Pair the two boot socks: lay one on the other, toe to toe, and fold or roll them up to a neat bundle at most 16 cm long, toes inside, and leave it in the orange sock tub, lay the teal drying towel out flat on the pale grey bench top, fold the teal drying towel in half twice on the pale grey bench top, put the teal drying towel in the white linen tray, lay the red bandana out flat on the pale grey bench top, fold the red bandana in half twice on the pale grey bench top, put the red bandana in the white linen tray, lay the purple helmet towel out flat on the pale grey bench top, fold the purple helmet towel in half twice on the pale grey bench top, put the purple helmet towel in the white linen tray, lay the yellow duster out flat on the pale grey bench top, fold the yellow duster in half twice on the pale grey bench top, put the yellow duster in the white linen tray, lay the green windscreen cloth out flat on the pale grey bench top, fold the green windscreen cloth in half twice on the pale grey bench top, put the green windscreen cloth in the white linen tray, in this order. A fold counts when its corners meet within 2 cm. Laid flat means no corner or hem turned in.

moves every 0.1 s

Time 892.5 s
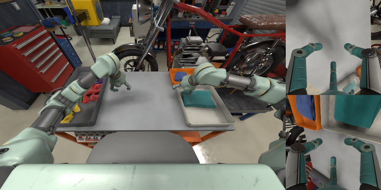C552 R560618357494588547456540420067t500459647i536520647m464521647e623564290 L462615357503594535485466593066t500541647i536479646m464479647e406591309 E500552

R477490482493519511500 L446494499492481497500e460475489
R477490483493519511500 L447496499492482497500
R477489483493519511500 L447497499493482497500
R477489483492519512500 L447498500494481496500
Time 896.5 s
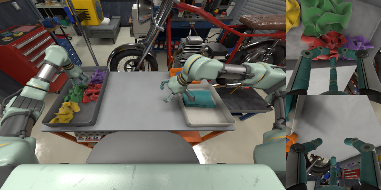C552 R533608336477594526404482480067t500459647i536520647m464521647e614555301 L390622376495598521439480577025t500522644i518490643m483490643e382583295 E500552

L494512522505521506500t500508503
L495513521505521506500
L496514521505521506500
L496516521504521506500
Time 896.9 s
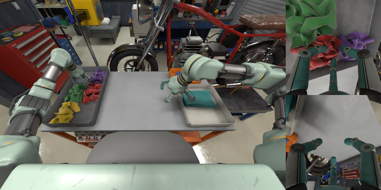C552 R533608336477594526404482480067t500459647i536520647m464521647e614555301 L388627384495596527460473587041t500529647i524486646m476486646e386585298 E500552

L496518520504520507500
L497522520504520507500
L499525518504520507500
L501524515503517506500
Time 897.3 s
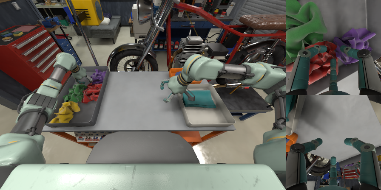C552 R533608336477594526404482480067t500459647i536520647m464521647e614555301 L387635391495595532482468593041t500529647i524486646m476486646e391587301 E500552

L502519511502513505500
L502511506
L501504502501504502500
L501500499501501501500
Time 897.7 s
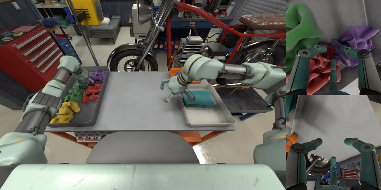C552 R533608336477594526404482480067t500459647i536520647m464521647e614555301 L387639393495594534492466594041t500529647i524486646m476486646e393588303 E500552

hold
hold
hold
L501504499
L502511499
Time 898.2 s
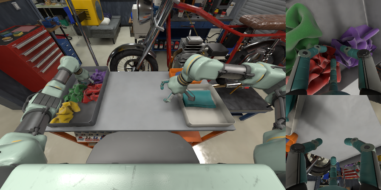C552 R533608336477594526404482480067t500459647i536520647m464521647e614555301 L387639393494594534492466594041t500529647i524486646m476486646e393588303 E500552

L502516499
L502517498
L501511498
L500506498
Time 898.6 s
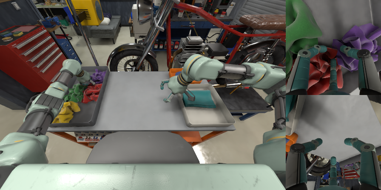C552 R533608336477594526404482480067t500459647i536520647m464521647e614555301 L388645393494594534492466594041t500529647i524486646m476486646e395590303 E500552

hold
hold
hold
Lt500496500i498502500m503502500
L501498498t500495500i497502500
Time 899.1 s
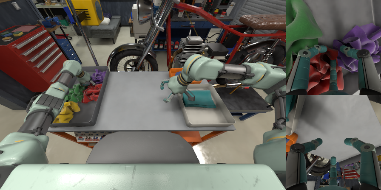C552 R533608336477594526404482480067t500459647i536520647m464521647e614555301 L387645394494594534492466594038t500527647i523486646m477487646e395590303 E500552

Lt500495500m504502500
Lt500495500i497502500m504502500
Lt500495500i497502500m504502500
Lt500495500i497502500m504502500
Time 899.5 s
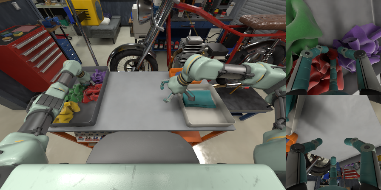C552 R533608336477594526404482480067t500459647i536520647m464521647e614555301 L387645393494594534492466594028t500521647i520489646m481489646e395590303 E500552

Lt500495500i497502500m504502500
Lt500495500i497502500m504502500
Lt500495500i497502500m504502500
Lt500495500i497502500m504502500
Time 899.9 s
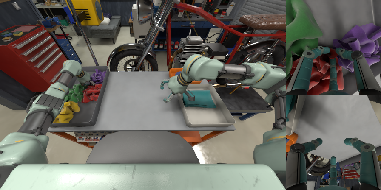C552 R533608336477594526404482480067t500459647i536520647m464521647e614555301 L387645393494594534492466594018t500515647i517491646m485491646e395590303 E500552

Lt500495500i496502500m504502500
Lt500495500m504502500
Lt500495500i496502500m504503500
Lt500495500i496502500m504503500
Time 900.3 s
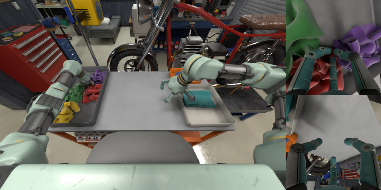C552 R533608336477594526404482480067t500459647i536520647m464521647e614555301 L387645393494594534492466594008t500509647i513493646m489494647e395590303 E500552

Lt500495500i496502500m504503500
Lt500495500i496502500m505503500
Lt500494499i496502500m505503499
Lt500493499i495503500m506504499
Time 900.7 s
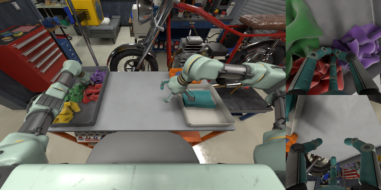C552 R533608336477594526404482480067t500459647i536520647m464521647e614555301 L387645394494594534492466594004t500506648i511494647m491493649e395590303 E500552

Lt500497498i494503499m503502498
Li493503499
Li493503499
Lt500498499i493503499
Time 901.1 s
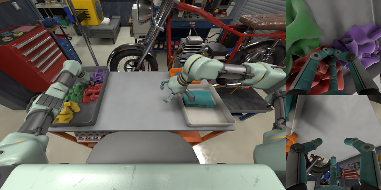C552 R533608336477594526404482480067t500459647i536520647m464521647e614555301 L387645393494594534492466594002t500505647i508497648m490493648e395590303 E500552

Li492503498
Lt500491495i487506492m513508492
Lt500483490i477511483m524514484
Lt500477485i470515475m531518476
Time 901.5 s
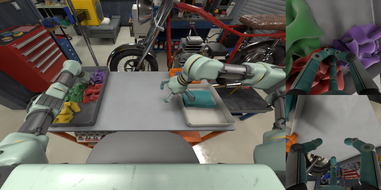C552 R533608336477594526404482480067t500459647i536520647m464521647e614555301 L387645393494594534492466594000t500504647i506498648m491494648e395590303 E500552

Li471515476
hold
hold
hold
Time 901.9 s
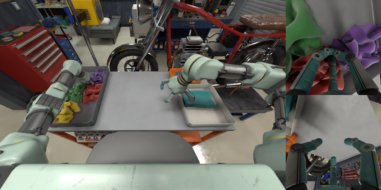C552 R533608336477594526404482480067t500459647i536520647m464521647e614555301 L387645394494594534492466594000t500503646i506499648m492494648e395590303 E500552

L500493496
L500487493
L500479490
L500474488
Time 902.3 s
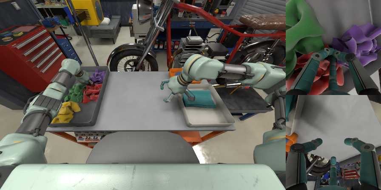C552 R533608336477594526404482480067t500459647i536520647m464521647e614555301 L387642392494594534492466594000t500503646i506499648m493494647e393590301 E500552

L501470487
L501469486
L501473488
L500479490
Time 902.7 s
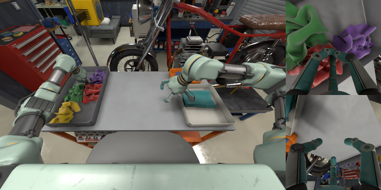C552 R533608336477594526404482480067t500459647i536520647m464521647e614555301 L387633388494594534492465594000t500503646i506499648m493494647e388589298 E500552

L500487494
hold
hold
hold
hold
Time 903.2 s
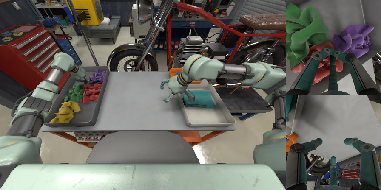C552 R533608336477594526404482480067t500459647i536520647m464521647e614555301 L387631387494594534492466594000t500503646i506499648m493494647e387588297 E500552

L503489495
L505480492
L507466488501500499500e494494498
L509458486502500499500
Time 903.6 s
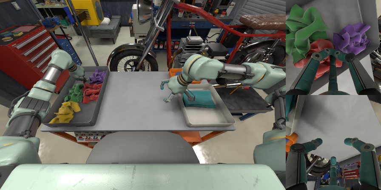C552 R533608336477594526404482480067t500459647i536520647m464521647e614555301 L389625385495594534492465593000t500503646i506499648m493494647e385586297 E500552

L509452483
L509450482502501499500
L510449483
L510449485501501498500
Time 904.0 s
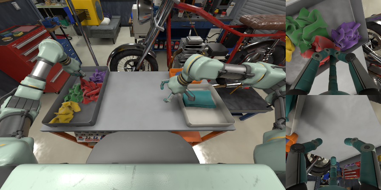C552 R533608336477594526404482480067t500459647i536520647m464521647e614555301 L392609380496593537492463593000t500503646i506499648m493494647e381582295 E500552

L511448485502500498500
L511448485503500498500
L511448484505500499500
L511448485506501499500
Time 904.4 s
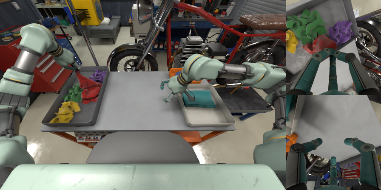C552 R533608336477594526404482480067t500459647i536520647m464521647e614555301 L395592376497591540492459591000t500503646i506499648m493493647e377574294 E500552

L510449485506501498500
L510449485506501498500
L510449485506500498500
L511448486507500499500
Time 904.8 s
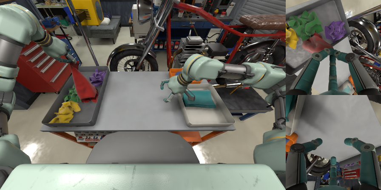C552 R533608336477594526404482480067t500459647i536520647m464521647e614555301 L398576372499588547491453588000t500503646i506499648m493493647e373565292 E500552

L511448486507500499500e498478501
L510447486508500499500
L509447487509500499500
L508447488509500500500
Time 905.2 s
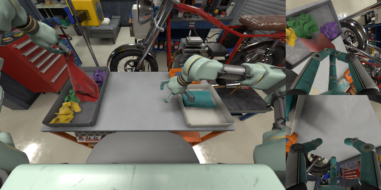C552 R533609336477594526404482480067t500459647i536520647m464521647e614555301 L401560368500584555491445583000t500503646i506499648m493493647e372558292 E500552

L508448489509500500500
L508449489509500500500
L507457491508500500500
L505466493506501500500
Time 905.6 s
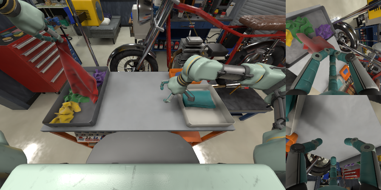C552 R533609336477594526404482480067t500459647i536520647m464521647e614555301 L403545365500578563491438578000t500503646i506499648m493493647e371550291 E500552

L503479495
hold
L501496498501500500500
hold
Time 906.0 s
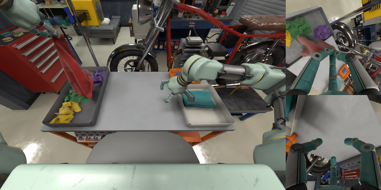C552 R533609336477594526404482480067t500459647i536520647m464521647e614555301 L404541365500577564491436576000t500503646i506499648m493493647e371547291 E500552

hold
hold
hold
hold
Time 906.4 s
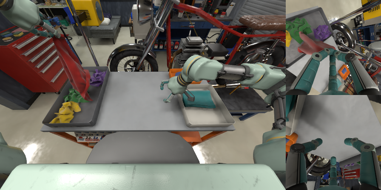C552 R533609336477594526404482480067t500459647i536520647m464521647e614555301 L404541365500576565491436576000t500503646i506499648m493493647e371547291 E500552

R501498499499503502500 L501495498
R501497500497507505500 L501491497501500500500
R502496500495511508500 L503485496
R502496501493514511500 L506481495502501500500
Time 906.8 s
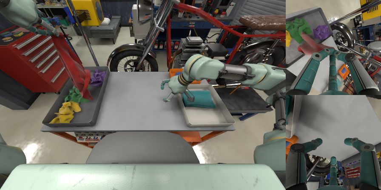C552 R534609336474594524404477488067t500459647i536520647m464521647e615556300 L404539364501576565491435576000t500503646i506499648m493493647e371546291 E500552

R502495501493516513500 L509478495502501499500
R502495501492518514500 L511478495503502499500
R502495501492518514500 L513479494
R502495501492518513500 L514480493503502499500
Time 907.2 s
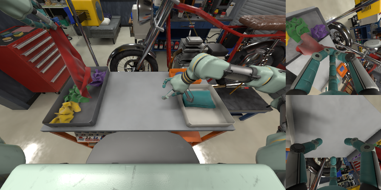C552 R534607337465591522408462509067t500459647i536520647m464521647e618557297 L407532363502574567492433574000t500503646i506499648m493493647e372542292 E500552

R501494501492517513500 L516482493
R501494502492517513500 L516484494503501499500
R501494502492517514500 L518485494502501499500
R501495502492518514500 L518487494503501499500e509495509
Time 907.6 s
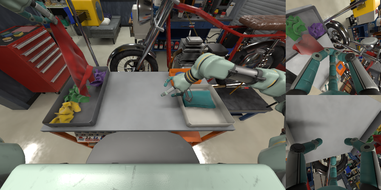C552 R534606338456587522418451530067t500459647i536520647m464521647e621558293 L412528362504572569492432572000t500503646i506499648m493493647e374538293 E500552

R501495501492518514500 L520489493502501499500
R501494501492518513500 L520492493502502499500
R500493501490516514500 L521494493502503498500
R500493501488514514500 L523496493502503498500
